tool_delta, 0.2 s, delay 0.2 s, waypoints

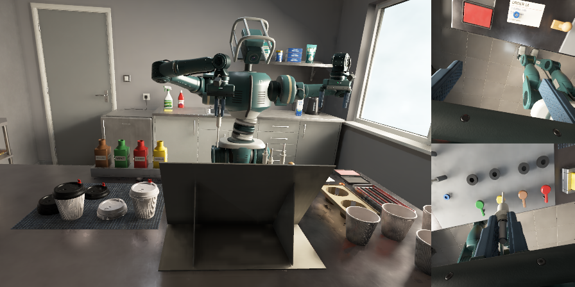R 23 165 1055, 0 100 0, -100 0 -6, 14. L 574 125 1221, 0 100 0, -100 0 -7, 110. Base. Camera 467, 1 27 96, 100 -5 0

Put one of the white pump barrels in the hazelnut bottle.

R499501500501500499486 L501500500 B500466500
